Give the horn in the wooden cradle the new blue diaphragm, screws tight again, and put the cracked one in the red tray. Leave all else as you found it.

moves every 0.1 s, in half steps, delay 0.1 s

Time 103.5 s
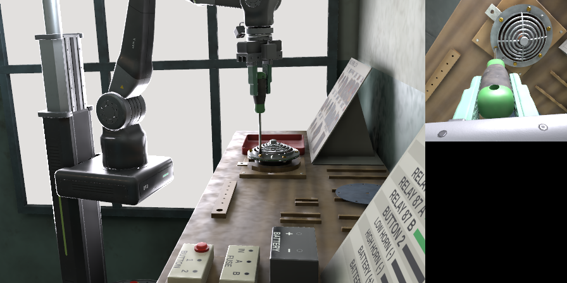C513 R528542547500600501574500568031e458458602

R499482497500542500500
R501484491500588500500
R508486488500606500500
R515488486500608500500
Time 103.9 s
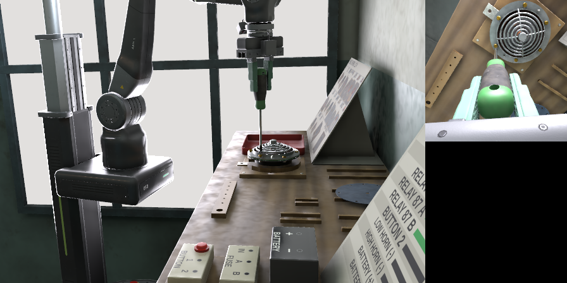C513 R528539546500600501595500532031e458458602

R525490485499608502500
R532492488499608502500
R537494496500610500500
R537496503500610500500
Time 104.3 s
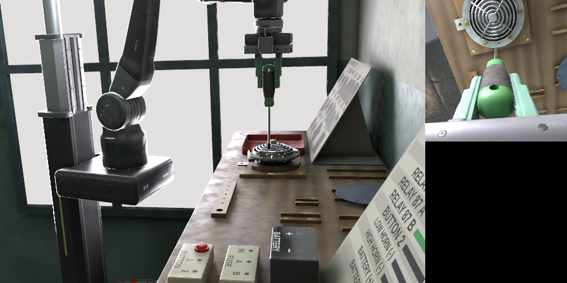C513 R535537543500600500587500451031e464460599

R533500508498608499500
R528502509498608499500
R519504508501610498500
R511506505501602498500
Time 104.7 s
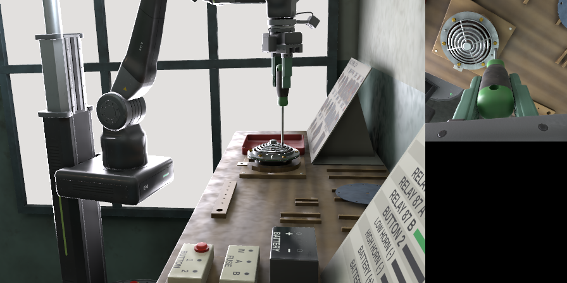C513 R542537545500600500522500402031e469462598

R505504503500562500500
R501500503500522500500
hold
hold
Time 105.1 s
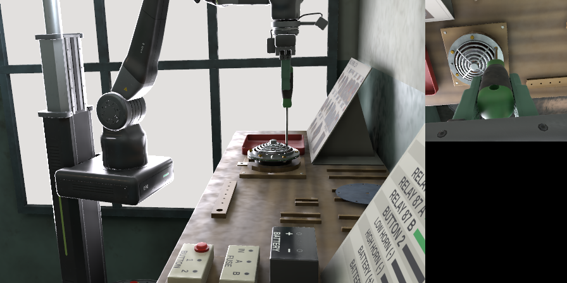C513 R544538545500600500483500401031e469463598

hold
hold
R496506502500496500500
R493516503500494500500
R496516502500496500500
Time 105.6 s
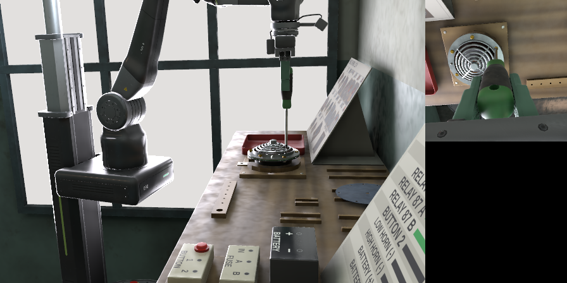C513 R543540545500600500485500401031e469463598

R497512501
R499510502
R498506503
R498502503
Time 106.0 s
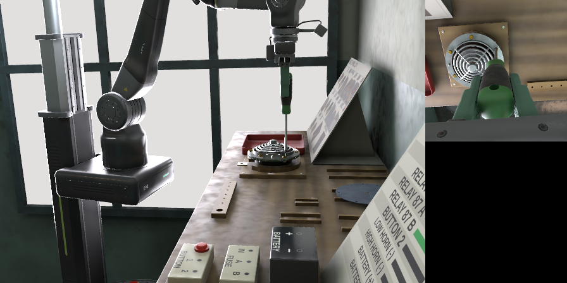C513 R543543545500600500486500401031e470463598

hold
hold
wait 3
R497500501
R494500501
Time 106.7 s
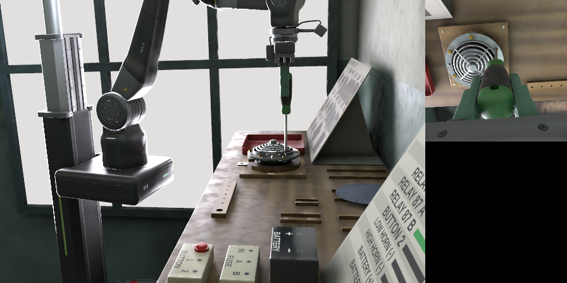C513 R543543545500600500486500401031e470463598

R492500502
R490500500
R490500500
R497500501499494502500
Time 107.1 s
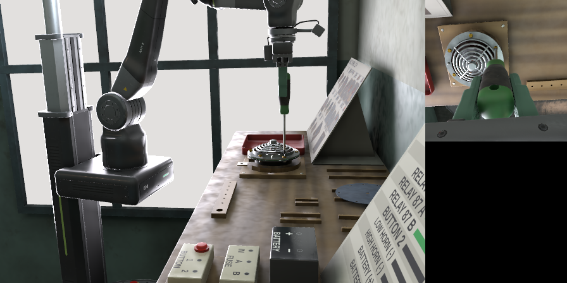C513 R542543545501600500486500401031e469462598

R502498501499488502500
hold
R502498501
R502498501
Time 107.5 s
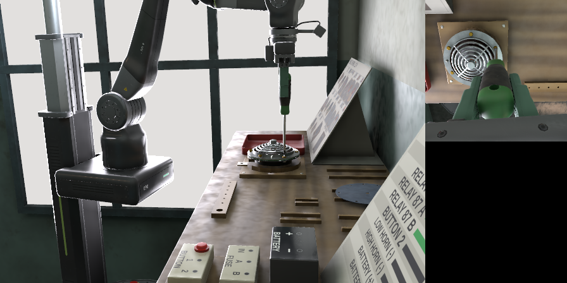C513 R542543545499600500491500400031e469463598

R504498501
R502498501499512497500
R496498502499522497500
R493498503499516497500
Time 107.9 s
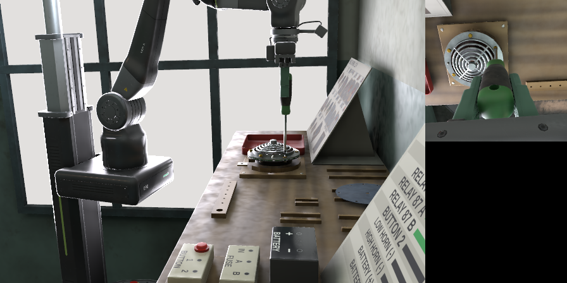C513 R543543545500600500483500402031e470463598

R493498503
R493498503
hold
R497500501501494503500
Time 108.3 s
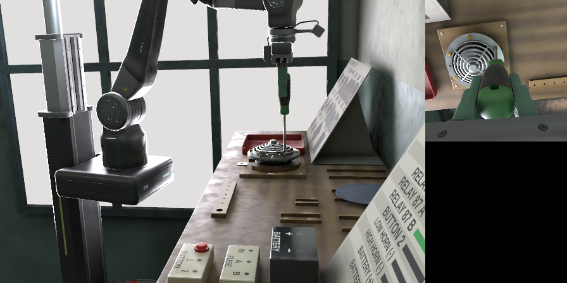C513 R542543545501600499480500402031e468462599

R500502500501488503500
hold
R499500502
R499500502
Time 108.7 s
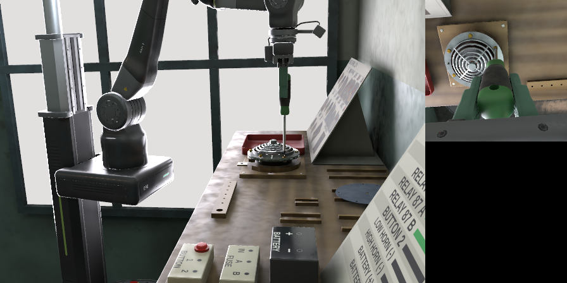C513 R542543545500600500486500401031e469463598

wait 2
R499502502
R499504502500492500500
R500504500500452500500
R500504500500410500500
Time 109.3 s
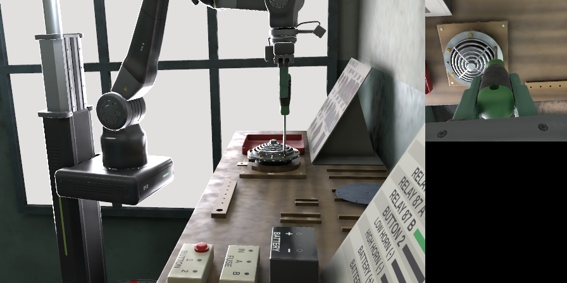C513 R542543545500600500501500400031e470463598

R500506500500392500500
R500506500501390498500
R500504500503388499500
R502504501502388501500
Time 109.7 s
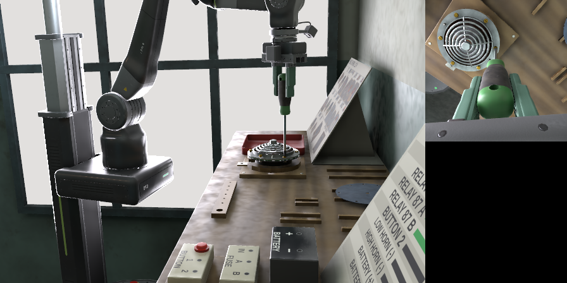C513 R542543545500600500575500434031e470463598

R501502503500388500500
R499502504500388500500
R499502504500390500500
R499502504502390501500
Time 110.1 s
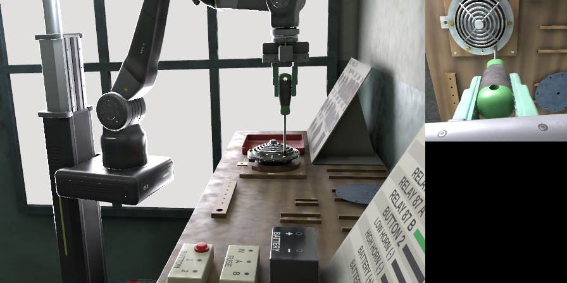C513 R543543545500600499599500512031e470463598

R498502503502388501500
R495502504503396499500
R493494503502436501500
R496486502502484501500
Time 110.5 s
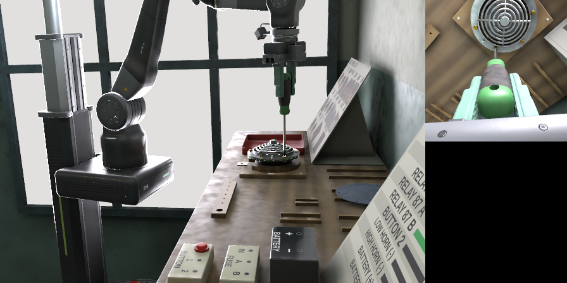C513 R543543545500600500569500572031e470463598

R496484502502542501500
R497490501500586500500
R499494502500602500500
R499496502500606500500
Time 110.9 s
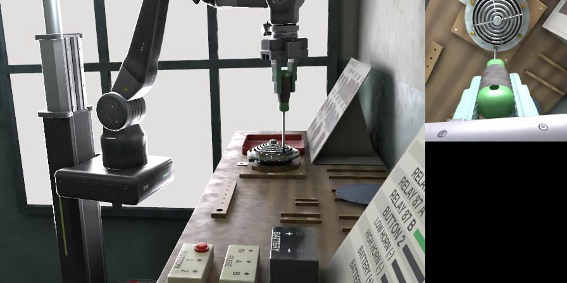C513 R543541545500600501596500528031e469463598

R497496501500606500500
R497496501500606500500
R497496501500606500500
R497498501499606502500
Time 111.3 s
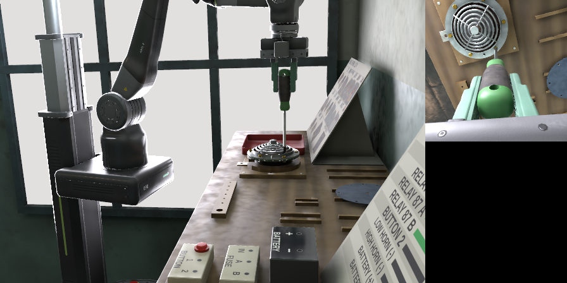C513 R543540545500600500586500449031e469463598

R499498502499606502500
R499498502500606500500
R499496502500608500500
R497496501500608500500
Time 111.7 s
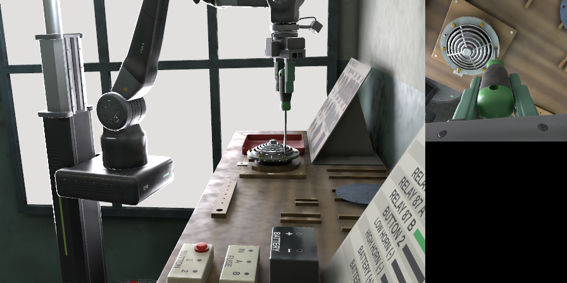C513 R543540545500600500521500402031e469463598

R499496502500606500500
R498496503500606500500
R498498503500606500500
R498498503498606499500
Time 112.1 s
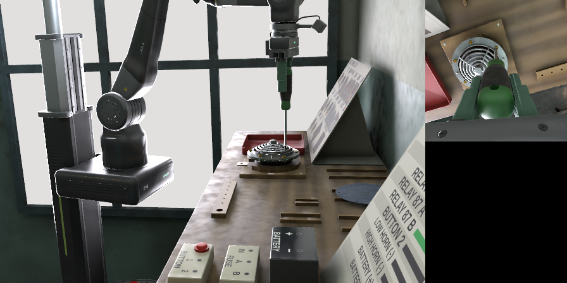C513 R543540545500600500443500418031e469463598

R499496502498606499500
R499496502500606500500
R497496501500608500500
R497498501500608500500
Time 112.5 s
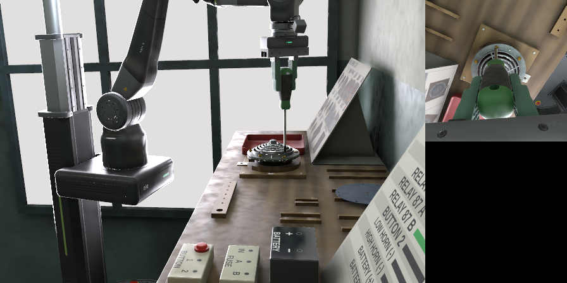C513 R543540545499600500401499486031e469463598

R499496502500606500500
R499496502500606500500
R499496502498606499500
R497496501498606499500
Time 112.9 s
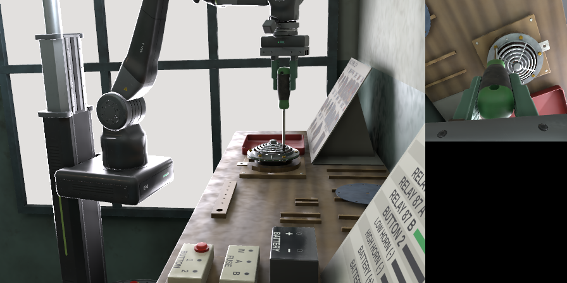C513 R543539545499600500422500563031e469462598

R496496502500606500500
R494496501500608500500
R494496501498608499500
R494496501498598499500
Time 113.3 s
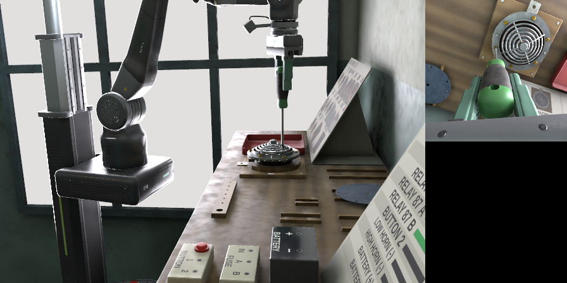C513 R542539545500600500493500600031e468462599

R496498502500560500500
R499498502500522500500
R499498502
hold
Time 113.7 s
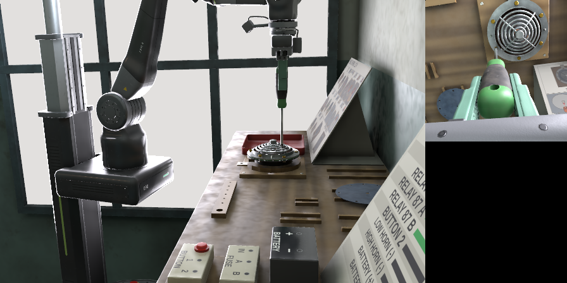C513 R542539545500600500521500598031e468462599

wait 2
R503508499
R506520499
R504522501
R499516502500492500500
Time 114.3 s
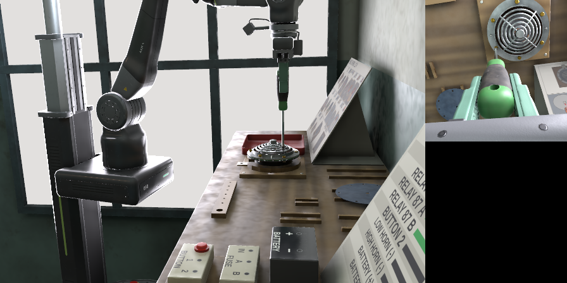C513 R543542545500600500521500598031e470463598

R498508503500454500500
R498508503500414500500
R498508503502396501500
R498508503502392501500
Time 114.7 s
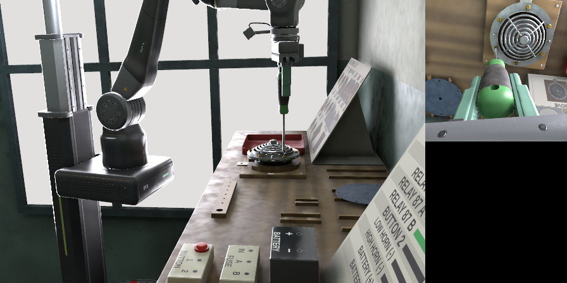C513 R543543545500600500477500597031e470463598

R496508502500390500500
R495508504500390500500
R496508502502392501500
R496508502502392501500
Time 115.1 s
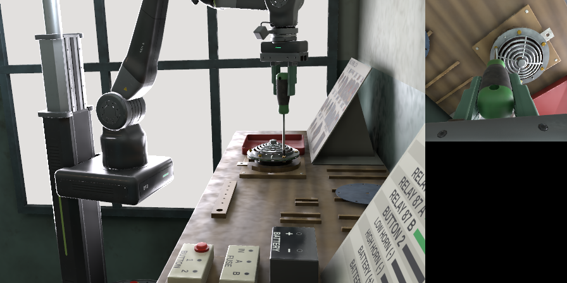C513 R543543546500600499412500548031e469463598

R494508501502390501500
R494508501500390500500
R494508501500392500500
R496508499501392503500
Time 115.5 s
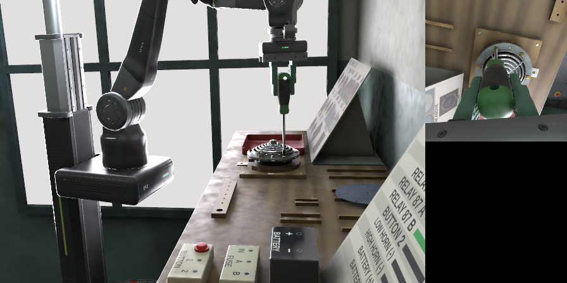C513 R542543546501600499405500468031e468462599

R497508501501392503500
R496508499501390503500
R496508499500390500500
R497508498502392501500
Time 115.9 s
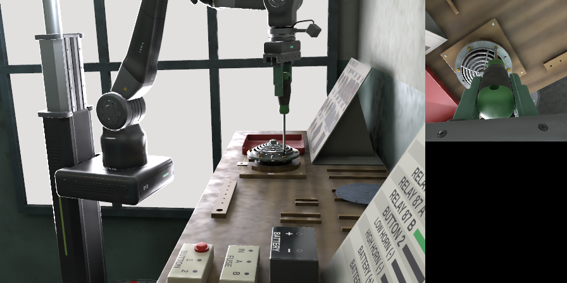C513 R542542546501600500460500409031e468462598

R498506499501392503500
R498506499499392502500
R498506499499390502500
R498506499499390502500
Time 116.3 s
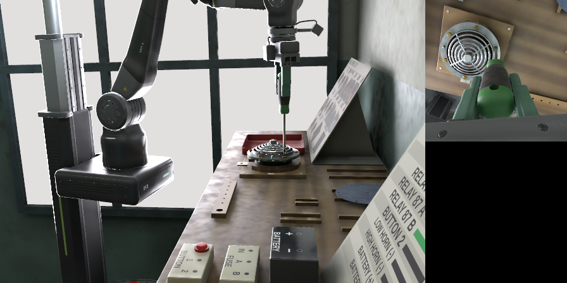C513 R542542545501600500540500408031e469463598

R500506500499392502500
R500506500499392502500
R500506500499390502500
R500506500500390500500
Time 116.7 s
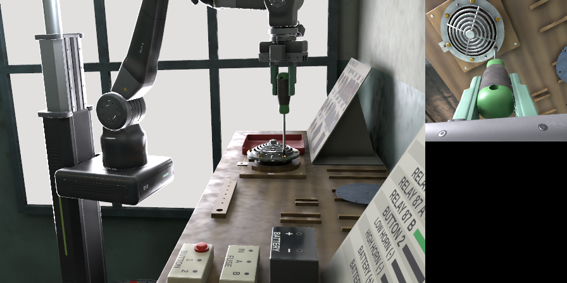C513 R542542545500600500594500467031e469463598

R499506502500392500500
R499506502500392500500
R501506503499390502500
R501504503499398502500
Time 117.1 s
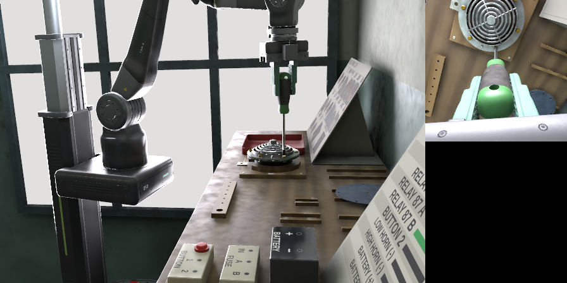C513 R542542545501600501588499547031e470463598

R499498502500438500500
R497490501500486500500
R496488499500542500500
R496492499500586500500
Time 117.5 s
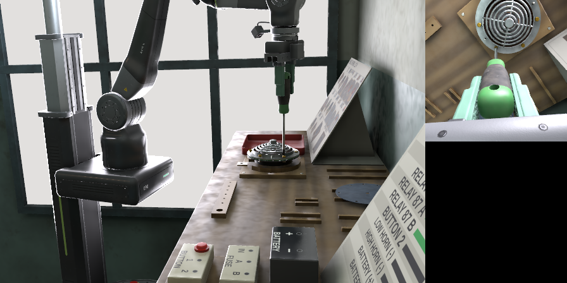C513 R543541545500600500569500572031e469463598

R497496501500604500500
R497498501500606500500
R496498502500606500500
R496498502499606502500
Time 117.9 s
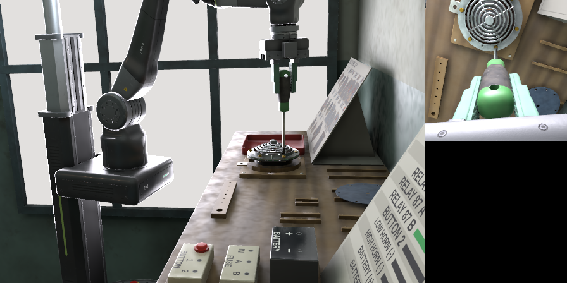C513 R542541544500600501600500502031e469463598

R496498502499608502500
R496498502500608500500
R494498501500608500500
R495498504500608500500
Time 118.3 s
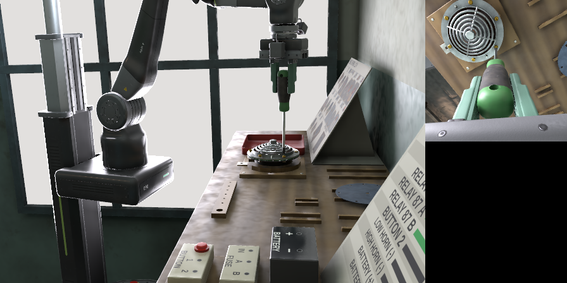C513 R542541545500600500569500428031e469463598

R497498505500606500500
R497498505500606500500
R497500505500608500500
R497500505500608500500
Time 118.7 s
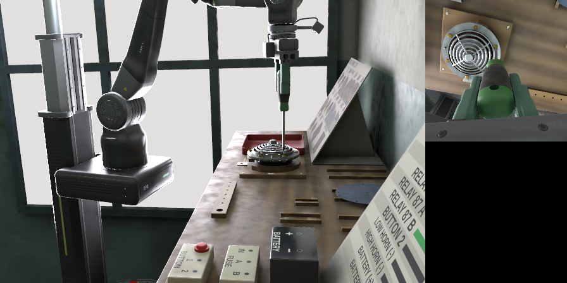C513 R541541545500600500494500400031e468462598

R499498504500608500500
R501496503500608500500
R501498503500608500500
R499498502500606500500
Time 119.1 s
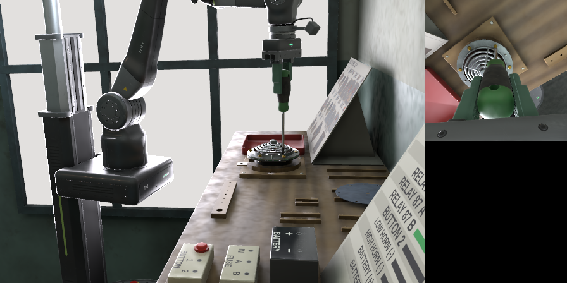C513 R542541546500600500422500438031e468462599

R501498503500606500500
R501498503498608499500
R501498503498608499500
R500498500500608500500
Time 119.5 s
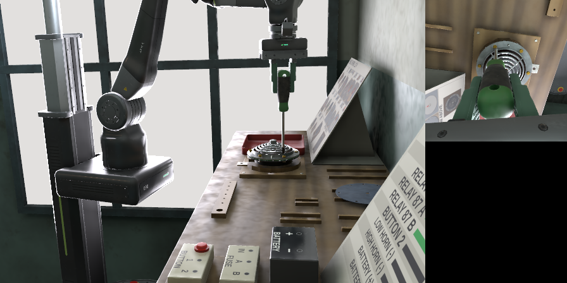C513 R542541546500600500401500515031e468462599

R501498498500608500500
R500498500500608500500
R500498500500608500500
R500498500500606500500
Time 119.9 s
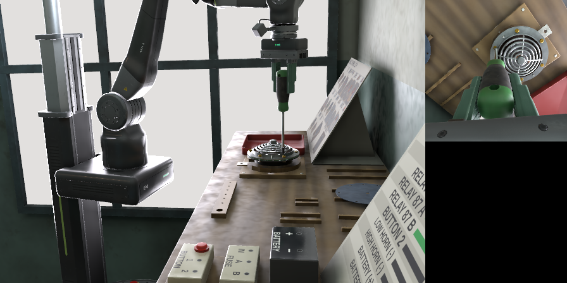C513 R542541546500600500445499583031e469463598

R500500500500606500500
R498500499498600499500
R498506499498562499500
R499512502500514500500
